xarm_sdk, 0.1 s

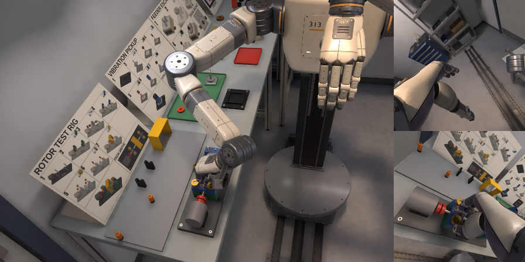R 563 -297 95, 1 1 -100, -17 -99 -1, 15, tips 15 30 124, 25 61 125, 7 59 125, -10 43 56, -22 42 50. L 507 -7 487, 0 0 -100, -100 0 0, 96, tips 15 12 123, 21 -106 124, 4 -106 125, -13 -107 122, -28 -104 102. Base. Camera 1068 -37 948, -61 -32 -73, -30 94 -16
right.set_servo_cartesian([562.5, -296.8, 95.2, -179.4, -0.2, -9.8])
right.set_gripper_position(134)
right.move_thumb(15.1, 29.9, 124.1)
right.move_index(24.7, 60.7, 125.5)
right.move_middle(6.6, 59.3, 125.2)
right.move_ring(-10.0, 43.2, 55.8)
right.move_little(-21.9, 42.1, 50.5)
left.set_servo_cartesian([507.3, -7.0, 486.7, -180.0, 0.1, -90.0])
left.set_gripper_position(850)
left.move_thumb(15.0, 12.0, 123.1)
left.move_index(21.1, -105.7, 124.2)
left.move_middle(4.0, -106.2, 125.3)
left.move_ring(-12.6, -106.9, 121.5)
left.move_little(-28.2, -104.4, 102.2)
base.move(0.0, 0.0, 0.0)

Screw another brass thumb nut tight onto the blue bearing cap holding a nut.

right.set_servo_cartesian([564.0, -294.9, 95.2, -179.8, 0.1, -25.4])
right.set_gripper_position(1)
right.move_thumb(19.9, 51.1, 117.0)
right.move_index(21.6, 48.1, 121.3)
right.move_middle(5.4, 48.0, 120.1)
right.move_ring(-10.3, 42.6, 56.0)
right.move_little(-21.6, 42.1, 50.4)
left.set_servo_cartesian([507.7, -6.9, 486.9, -180.0, 0.0, -90.0])
base.move(0.1, 0.0, 0.0)
